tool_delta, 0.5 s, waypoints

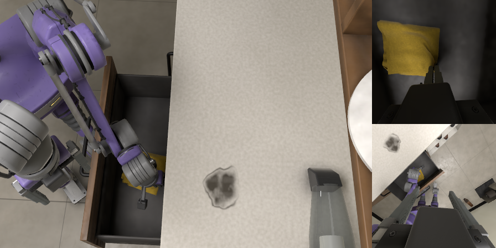R -215 702 171, 0 100 0, -74 0 -67, 80. L -84 1250 298, 14 99 7, 99 -14 -4, 3. Camera 1899, 0 93 38, 100 -1 0

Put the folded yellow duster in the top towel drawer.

R499500500 L495504458498500501502
